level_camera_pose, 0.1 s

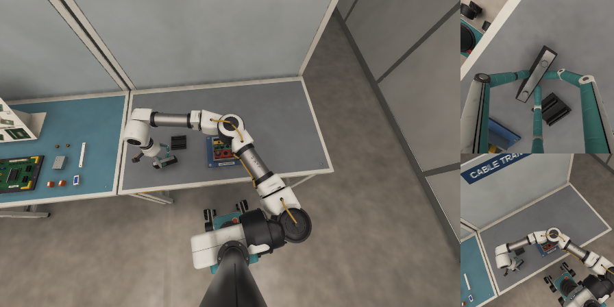R -354 876 306, 0 100 0, -36 0 93, 27, tips 0 -23 199, 15 10 199, -15 10 199. Base. Camera 945, 0 93 36, 100 0 0
R411719327500600500464500593027t500500500i500500500m500500500 B500500500

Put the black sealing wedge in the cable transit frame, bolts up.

R412707327500600499466501594012t500507499i498494499m502494499
